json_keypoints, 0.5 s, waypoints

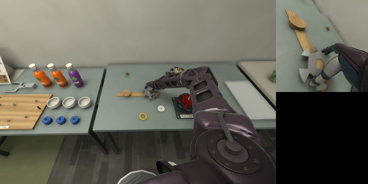R 547 -397 30, 0 0 -100, 100 0 0, 81, tips 13 -11 103, 20 89 104, 5 89 105, -9 34 55, -18 32 50. Base. Head -31 50. Camera 117 -43 689, 55 -33 -77, -51 -86 0
{"arm": {"points": [547.3, -397.0, 150.1, 497.0, -397.3, 30.1, 597.6, -397.0, 30.1], "thumb": [13.0, -10.6, 103.0], "index": [19.8, 88.8, 104.4], "middle": [4.9, 89.2, 105.1], "ring": [-8.5, 34.3, 54.8], "little": [-18.2, 32.5, 50.0]}, "base": [0.0, 0.0, 0.000], "head": [-0.537, 0.874]}

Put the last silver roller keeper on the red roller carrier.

{"arm": {"points": [547.4, -396.8, 150.2, 510.1, -397.6, 30.2, 584.8, -396.8, 30.2], "thumb": [13.0, 4.0, 104.6], "index": [19.8, 80.2, 106.0], "middle": [4.9, 79.5, 105.1], "ring": [-8.5, 34.3, 54.9], "little": [-18.0, 32.5, 50.0]}, "base": [0.1, 0.3, 0.000], "head": [-0.532, 0.874]}
